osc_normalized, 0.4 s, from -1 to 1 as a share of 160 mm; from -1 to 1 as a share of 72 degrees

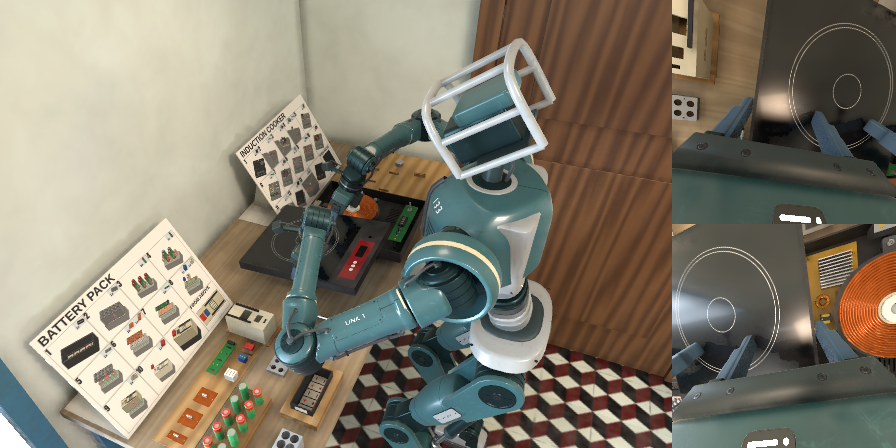R 448 -106 935, 34 18 -92, 5 -98 -17, 83. L 448 87 935, 33 -17 -93, -4 -98 17, 83. Base. Camera -57 912 1856, 34 -69 -64, -91 -41 -4

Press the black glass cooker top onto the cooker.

[-0.065, -0.494, -0.004, 0.000, 0.000, 0.000, -0.46, -0.070, -0.492, -0.002, 0.001, 0.000, 0.003, -0.45, 0.000, 0.000, 0.000]
